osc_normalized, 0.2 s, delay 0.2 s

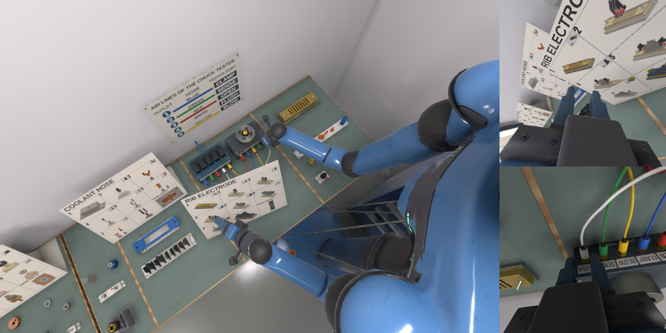R 540 -212 77, 30 -11 -95, 35 94 0, 27. L 455 241 240, 82 1 -58, -57 -14 -81, 27. Base. Camera 277 228 1157, 22 -24 -94, -82 -57 -5

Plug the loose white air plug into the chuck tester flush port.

[-0.161, -0.230, 0.194, -0.146, -0.288, -0.081, 0.42, 0.000, 0.000, 0.000, 0.000, 0.000, 0.000, 0.42, 0.000, 0.000, 0.000]
